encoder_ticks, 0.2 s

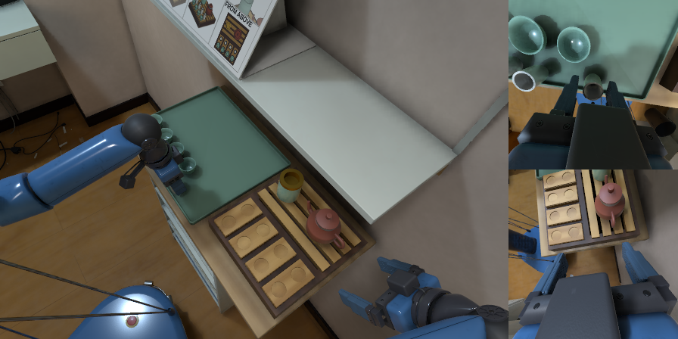R joints 12 38 58 40 -108 -102, 619 -188 164, -10 64 -76, 99 16 0, 94. L joints 6 -14 115 -1 -92 3, 382 249 45, 16 3 -99, 16 -99 0, 48. Torso joints 785. Base. Camera 326 -234 778, 29 48 -83, 89 -45 5
2179,2482,2711,2499,820,889,94,2113,1890,3362,2040,999,2086,48,785,0,0,2048

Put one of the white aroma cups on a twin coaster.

2179,2482,2711,2499,820,889,94,2114,1890,3362,2040,1000,2086,43,785,0,0,2048
